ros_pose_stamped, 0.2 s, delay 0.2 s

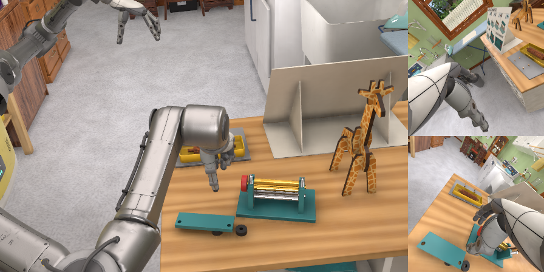R 622 -131 133, 1 0 -100, 37 93 1, 59, tips 12 13 134, 26 88 135, 6 89 136, -11 43 71. L 490 464 266, 0 0 -100, -100 0 0, 104, tips 9 10 133, 25 -112 135, 6 -113 135, -11 -113 131. Camera 510 -903 758, 10 83 -55, 98 -17 -8
right_pose: {position: {x: 0.6218, y: -0.1307, z: 0.1327}, orientation: {x: 0.186, y: 0.983, z: 0.003, w: 0.004}}
right_gripper: {position: 0.0593}
right_thumb: {thumb_x: 0.0124, thumb_y: 0.0133, thumb_z: 0.1343}
right_index: {index_x: 0.0258, index_y: 0.0885, index_z: 0.1352}
right_middle: {middle_x: 0.0064, middle_y: 0.0891, middle_z: 0.1355}
right_ring: {ring_x: -0.0107, ring_y: 0.0435, ring_z: 0.0712}
left_pose: {position: {x: 0.4901, y: 0.4637, z: 0.2660}, orientation: {x: 0.707, y: -0.707, z: 0.000, w: 0.002}}
left_gripper: {position: 0.1037}
left_thumb: {thumb_x: 0.0088, thumb_y: 0.0099, thumb_z: 0.1331}
left_index: {index_x: 0.0249, index_y: -0.1125, index_z: 0.1348}
left_middle: {middle_x: 0.0065, middle_y: -0.1126, middle_z: 0.1353}
left_ring: {ring_x: -0.0114, ring_y: -0.1133, ring_z: 0.1313}

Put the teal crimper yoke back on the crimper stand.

right_pose: {position: {x: 0.5863, y: -0.1550, z: 0.1095}, orientation: {x: 0.185, y: 0.983, z: 0.002, w: 0.001}}
right_gripper: {position: 0.0596}
right_thumb: {thumb_x: 0.0125, thumb_y: 0.0130, thumb_z: 0.1343}
right_index: {index_x: 0.0258, index_y: 0.0887, index_z: 0.1352}
right_middle: {middle_x: 0.0063, middle_y: 0.0893, middle_z: 0.1355}
right_ring: {ring_x: -0.0107, ring_y: 0.0437, ring_z: 0.0708}
left_pose: {position: {x: 0.4899, y: 0.4637, z: 0.2661}, orientation: {x: 0.707, y: -0.707, z: 0.000, w: 0.002}}
